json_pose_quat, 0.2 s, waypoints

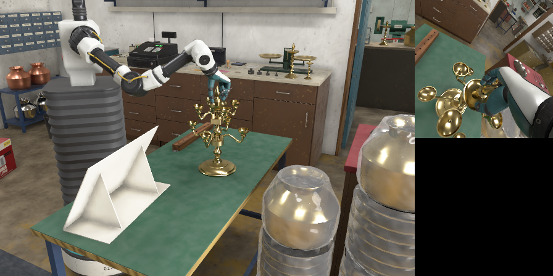R 562 -446 337, -1 0 -100, 84 54 -1, 44, tips 15 17 124, 24 76 125, 6 76 125, -10 40 66, -22 39 60. Base. Camera 199 -1879 740, 20 91 -37, 98 -22 -1
{"arm": {"position": [0.562, -0.446, 0.337], "rotation": [0.002, -0.477, -0.879, 0.003], "gripper": 0.044, "thumb": [0.015, 0.017, 0.124], "index": [0.024, 0.076, 0.125], "middle": [0.006, 0.076, 0.125], "ring": [-0.010, 0.040, 0.066], "little": [-0.022, 0.039, 0.060]}, "base": [0.000, 0.000, 0.000]}

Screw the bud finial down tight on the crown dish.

{"arm": {"position": [0.563, -0.445, 0.337], "rotation": [0.004, -0.338, -0.941, 0.000], "little": [-0.021, 0.039, 0.059]}}
